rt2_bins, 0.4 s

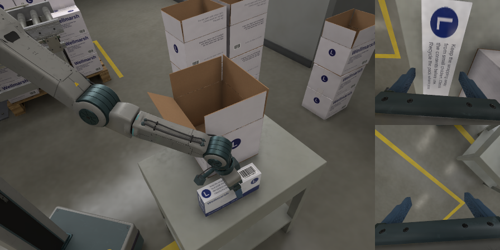R 724 -240 356, 0 0 -100, 0 100 0, 110. L 752 245 89, 17 15 -97, -65 76 0, 90. Camera 797 -204 821, -25 67 -70, 96 25 -11

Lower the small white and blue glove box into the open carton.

0 128 128 128 128 128 128 0 128 128 128 128 129 128 146
